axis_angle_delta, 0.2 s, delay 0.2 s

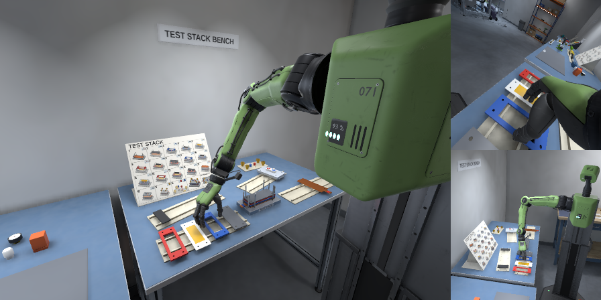R 243 -414 51, -7 11 -99, 93 37 -3, 69, tips 15 5 124, 24 88 126, 7 89 126, -10 40 66. Base. Camera 407 230 559, -31 -89 -32, -95 32 1

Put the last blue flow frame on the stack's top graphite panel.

position: -0.5 -0.5 0.1; rotation: 0.23 0.84 0.49 1.9; gripper: 6.9; thumb: 0.0 0.0 0.0; index: 0.0 0.1 0.0; middle: 0.0 0.0 0.0; ring: 0.0 0.0 0.0
